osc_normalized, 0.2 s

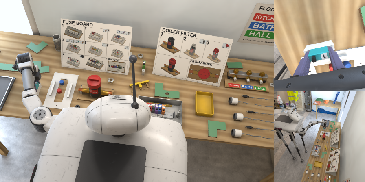R 632 540 934, 0 0 -100, 100 4 0, 44. Base. Camera -199 -62 2237, 56 3 -83, 12 -99 5

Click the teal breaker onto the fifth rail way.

[-0.006, -0.011, 0.270, 0.000, 0.000, 0.000, 0.38, 0.000, 0.000, 0.000]
